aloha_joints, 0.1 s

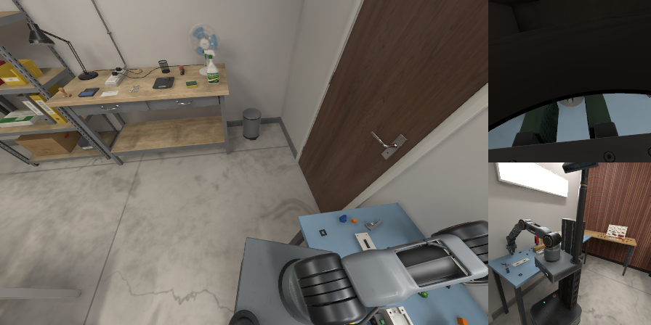R joints 70 68 63 -1 37 4, 269 -583 863, 6 -20 -98, -96 -29 0, 28. Torso joints 594. Base. Camera 15 178 1617, 63 10 -77, 16 -99 0
[1.222, 1.189, 1.103, -0.020, 0.641, 0.068, 0.30, 0.594, 0.000, 0.000, 0.000]

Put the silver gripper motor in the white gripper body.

[1.222, 1.190, 1.102, -0.020, 0.642, 0.068, 0.00, 0.594, 0.000, 0.000, 0.000]
